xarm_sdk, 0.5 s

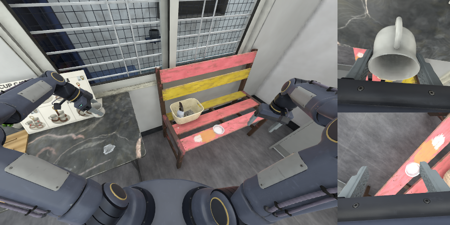R 375 -458 432, 0 0 -100, 41 91 0, 84. L 484 386 443, 21 -36 -91, 88 48 0, 68. Base. Head 0 48. Camera 51 0 898, 67 0 -75, 0 -100 0
right.set_servo_cartesian([375.5, -458.0, 432.0, 179.9, -0.1, 155.6])
right.set_gripper_position(648)
left.set_servo_cartesian([484.4, 385.6, 443.0, 179.8, 24.8, 118.8])
left.set_gripper_position(525)
base.move(0.0, 0.0, 0.0)
head.move(-0.1, 48.1)

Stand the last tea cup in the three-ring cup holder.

right.set_servo_cartesian([375.6, -458.2, 432.0, 179.9, -0.1, 155.6])
left.set_servo_cartesian([432.9, 401.6, 471.2, 179.9, 25.1, 110.0])
left.set_gripper_position(449)
base.move(0.1, -0.2, 0.0)
head.move(0.0, 48.1)
